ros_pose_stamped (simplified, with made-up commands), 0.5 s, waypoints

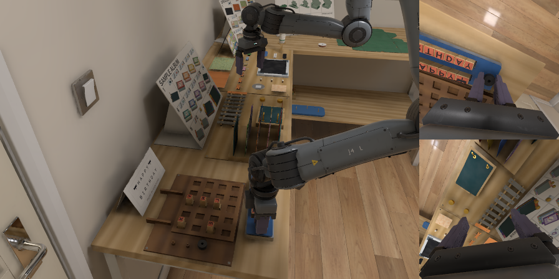R 340 -272 210, 0 0 -100, 71 71 0, 94. L 235 368 43, 0 0 -100, -23 97 0, 24. Base. Camera 238 953 735, 18 -79 -58, -98 -20 -2
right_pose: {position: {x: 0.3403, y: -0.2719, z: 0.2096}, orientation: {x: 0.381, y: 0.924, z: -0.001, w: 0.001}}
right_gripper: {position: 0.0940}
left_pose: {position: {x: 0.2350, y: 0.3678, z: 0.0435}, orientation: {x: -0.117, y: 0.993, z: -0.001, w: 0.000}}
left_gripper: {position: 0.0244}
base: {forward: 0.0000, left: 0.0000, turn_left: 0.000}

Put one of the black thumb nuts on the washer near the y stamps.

right_pose: {position: {x: 0.3405, y: -0.2721, z: 0.2098}, orientation: {x: 0.381, y: 0.924, z: -0.001, w: 0.001}}
left_pose: {position: {x: 0.2349, y: 0.3691, z: 0.0441}, orientation: {x: 0.162, y: 0.987, z: -0.001, w: 0.000}}
left_gripper: {position: 0.0000}
base: {forward: -0.0001, left: 0.0000, turn_left: 0.000}
